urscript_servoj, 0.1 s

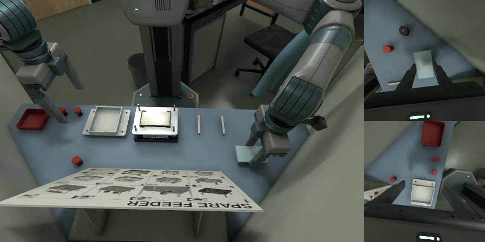R joints 108 45 -107 113 -80 81 -23, 554 -224 128, 0 1 -100, -100 1 0, 128. L joints 89 47 -94 85 -90 85 -53, 677 353 46, 0 0 -100, 100 0 0, 55. Torso joints 626. Base. Camera 921 121 578, -56 1 -83, -1 100 2
servoj([1.8834, 0.7795, -1.8623, 1.9796, -1.3968, 1.4143, -0.4083]) # right
rq_move(0) # right
servoj([1.5529, 0.8225, -1.6325, 1.4753, -1.5782, 1.4874, -0.9214]) # left
rq_move(146) # left
set_torso([0.626])
set_base([0.000, 0.000, 0.0000])

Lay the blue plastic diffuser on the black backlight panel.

servoj([1.6007, 0.7902, -1.6165, 1.5710, -1.5516, 1.5417, -0.7956]) # left
rq_move(165) # left
set_base([0.000, 0.000, 0.0002])
